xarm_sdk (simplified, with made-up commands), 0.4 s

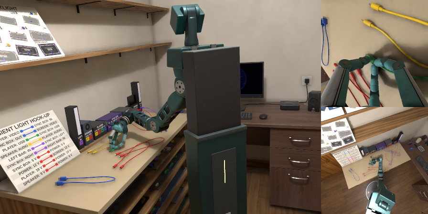R 474 304 839, -31 51 -80, 42 -69 -60, 9, tips 0 -21 153, 8 4 149, -8 4 149. Base. Camera -993 588 1426, 90 -37 -25, -40 -91 -9
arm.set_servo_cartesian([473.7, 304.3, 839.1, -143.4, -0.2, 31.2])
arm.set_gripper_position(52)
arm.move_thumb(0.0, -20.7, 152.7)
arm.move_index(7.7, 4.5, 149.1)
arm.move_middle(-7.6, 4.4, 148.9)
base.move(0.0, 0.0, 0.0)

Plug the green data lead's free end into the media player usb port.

arm.set_servo_cartesian([473.9, 304.4, 846.5, -143.4, -0.2, 31.2])
arm.set_gripper_position(0)
arm.move_thumb(0.0, -20.1, 152.6)
arm.move_index(5.3, 2.8, 147.9)
arm.move_middle(-5.2, 2.7, 147.7)
base.move(0.1, 0.0, 0.0)
